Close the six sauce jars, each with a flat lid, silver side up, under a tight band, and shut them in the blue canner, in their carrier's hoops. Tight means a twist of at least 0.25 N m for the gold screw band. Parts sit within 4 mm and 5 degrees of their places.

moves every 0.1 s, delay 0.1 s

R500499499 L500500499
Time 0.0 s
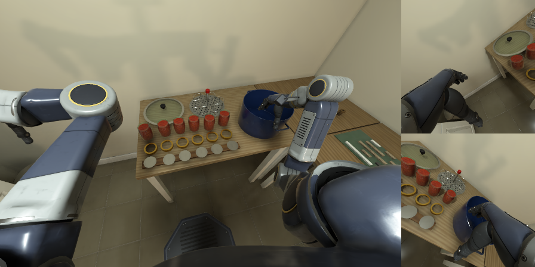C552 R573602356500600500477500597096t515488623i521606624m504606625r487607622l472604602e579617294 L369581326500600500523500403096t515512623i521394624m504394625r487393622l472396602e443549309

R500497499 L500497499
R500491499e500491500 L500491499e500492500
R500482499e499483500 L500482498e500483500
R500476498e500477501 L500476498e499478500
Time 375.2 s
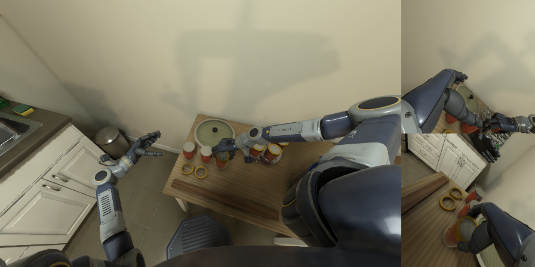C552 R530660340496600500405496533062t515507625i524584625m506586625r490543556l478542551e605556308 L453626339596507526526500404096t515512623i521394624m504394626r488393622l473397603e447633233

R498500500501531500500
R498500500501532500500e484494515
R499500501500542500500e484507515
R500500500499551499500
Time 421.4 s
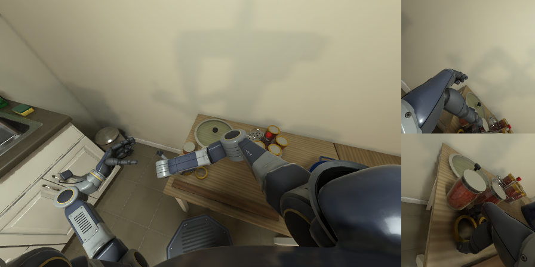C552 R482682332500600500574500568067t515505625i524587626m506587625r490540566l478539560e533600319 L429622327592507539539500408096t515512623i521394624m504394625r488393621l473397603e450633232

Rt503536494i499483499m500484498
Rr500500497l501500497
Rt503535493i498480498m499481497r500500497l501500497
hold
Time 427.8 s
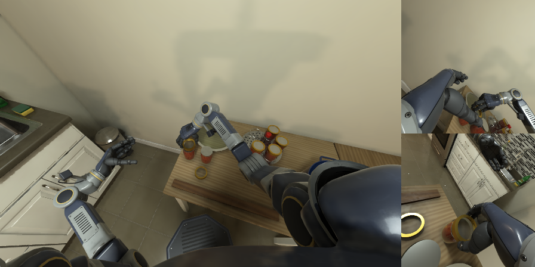C552 R485653356500600500402500478063t515508624i524587625m506586625r490543556l478542551e550618304 L429621327592507539539500408096t515512623i521394624m504394625r488393621l473397603e450633232

R500504499500515500500
R500505499500508500500
R500505499500503500500
R500503499500498500500
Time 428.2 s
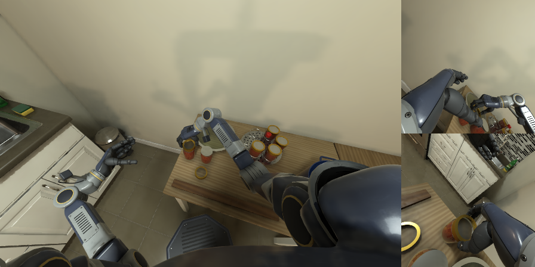C552 R485655356500600500400500498063t515508624i524587625m506586625r490543556l478542551e551622298 L429621327592507539539500408096t515512623i521394624m504394625r488393621l473397603e450633232

R500502499500485500500
R499500499501471500500
R498500499500464500500
R499500499500463500500
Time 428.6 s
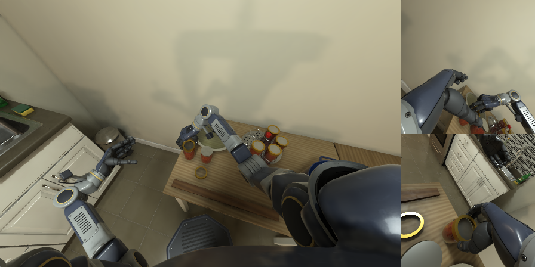C552 R485656356501600501405501469063t515508624i524587625m506586625r490543556l478542551e550619303 L429621327592507539539500408096t515512623i521394624m504394625r488393621l473397603e450633232

R499499499500464501500
R499499498500467501500
R500503498500479500500
R500506499
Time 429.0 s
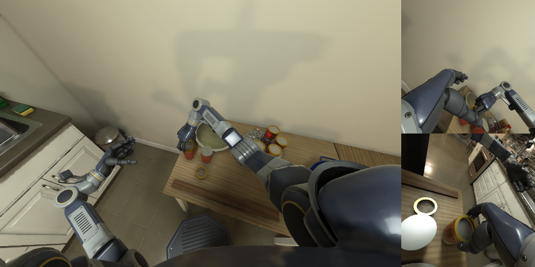C552 R484657355500600500433500426063t515508624i524587625m506586625r490543556l478542551e543608315 L429621327592507539539500408096t515512623i521394624m504394625r488393621l473397603e450633232

R501507499
R501505500
R501502500500503500500
R501502499500506500500
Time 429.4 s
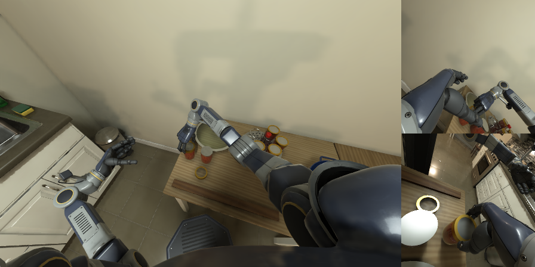C552 R484659356500600500434500425063t515508624i524587625m505586625r490543556l478542551e541606316 L429621327592507539539500408096t515512623i521394624m504394625r488393621l473397603e450633232

R501502499500510500500
R501502499500516499500e513511491
R501502499501524499500
R501502499501532500500
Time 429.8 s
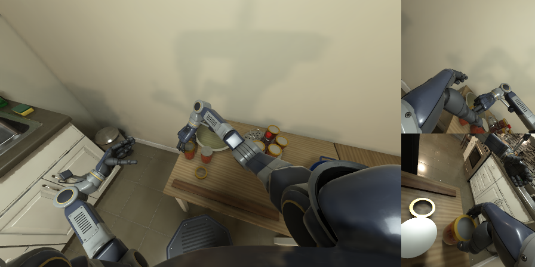C552 R484659356500600500421500438063t515508624i524587625m506586625r490543556l478542551e544609314 L429621327592507539539500408096t515512623i521394624m504394625r488393621l473397603e450633232

R501502499500542500500
R501502498500551500500
R501502498500555500500
R501502498500556500500t503536493m501484497
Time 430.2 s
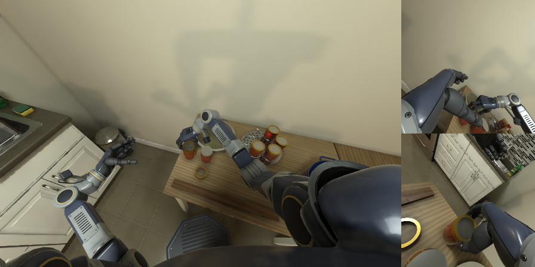C552 R484659356500600500401500510063t514508624i524586625m506585625r490543556l478542551e552624294 L429621327592507539539500408096t515512623i521394624m504394625r488393621l473397603e450633233

R501502498500555499500
R500501498500554499500
R500501499500555500500e483509470
R501501499500556500500e475505476
